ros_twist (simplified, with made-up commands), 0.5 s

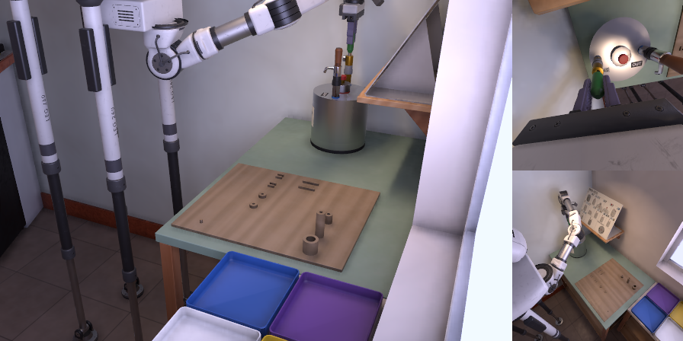R 669 450 349, 0 0 -100, 2 -100 0, 21. Base. Camera 1095 -1257 741, -37 81 -46, 91 41 0

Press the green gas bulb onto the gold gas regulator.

twist: {linear: {x: 0.000, y: 0.000, z: -0.001}, angular: {x: 0.00, y: 0.00, z: 0.00}}
gripper: {position: 0.009}
cmd_vel: {linear: {x: 0.000, y: 0.000}, angular: {z: 0.000}}
